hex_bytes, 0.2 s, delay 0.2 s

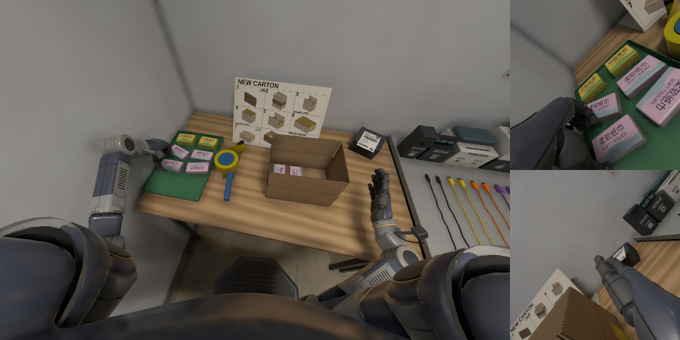R 348 502 285, -64 0 77, 77 0 64, 29, tips 55 104 75, 26 143 96, 5 153 102, -18 145 97, -40 123 85. L -395 594 456, -10 99 2, -19 0 -98, 63, tips 15 -8 125, 21 -86 126, 4 -87 125, -13 -87 121, -28 -89 109. Base. Head 3 56. Camera 1435, 0 83 56, 100 0 0

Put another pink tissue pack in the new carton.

800800800800800800B218008008008008008008008008008008008008008008008168028E2800800800502800800800800800800800800800800800800800800800800800800800800
